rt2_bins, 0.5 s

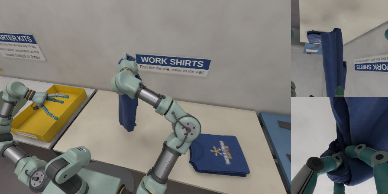R 553 -42 680, 95 26 -17, -21 94 25, 13, tips 0 5 144, 14 10 145, -18 10 142. L 408 386 421, 32 -67 -67, 64 67 -37, 142, tips 0 82 147, 71 -41 147, -71 -41 147. Base. Camera -83 -312 1045, 72 22 -66, 26 -97 -4

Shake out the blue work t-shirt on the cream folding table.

0 145 129 191 128 128 128 221 128 128 128 128 128 128 128 128 128 128 128 128 128 128 128 0 128 128 128 128 128 128 128 128 128 128 128 128
